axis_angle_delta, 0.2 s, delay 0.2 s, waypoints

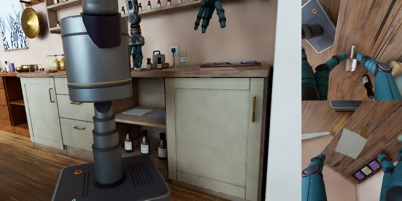R 749 81 1176, 0 0 -100, 0 100 0, 202, tips 0 -119 232, 37 164 207, 0 116 235, -37 164 207. L 312 447 949, 1 -1 -100, 47 88 0, 35, tips 0 33 232, 37 -165 206, 0 -30 234, -37 -164 207. Camera -14 -1203 992, 24 95 -20, 97 -25 -5

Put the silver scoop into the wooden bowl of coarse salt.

right position: 0.0 -0.1 0.1; rotation: 0.99 0.13 0.02 0.1; thumb: 0.0 0.0 0.0; index: 0.0 0.0 0.1; ring: 0.0 0.0 0.1
left position: 0.1 -0.1 -1.3; rotation: 0.92 0.38 0.08 0.7; gripper: 3.5; thumb: 0.0 0.0 0.0; index: 0.0 -0.1 0.0; middle: 0.0 -0.1 0.0; ring: 0.0 0.0 0.0
